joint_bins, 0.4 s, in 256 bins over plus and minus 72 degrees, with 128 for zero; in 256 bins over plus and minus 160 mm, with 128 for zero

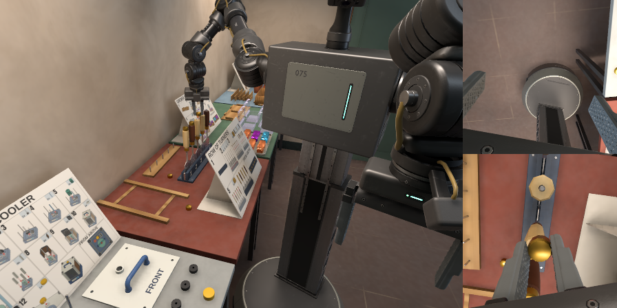R joints 50 143 -102 128 -49 -2 -145, -56 -612 290, -14 -6 -99, -62 79 4, 23. L joints 129 21 -129 85 -71 38 147, 581 252 465, 0 0 -100, 0 -100 0, 110. Torso joints 838. Camera 917 219 747, -74 -48 -47, -56 83 3

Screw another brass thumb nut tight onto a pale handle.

129 129 126 127 130 125 123 0 128 128 128 128 128 128 128 255 128
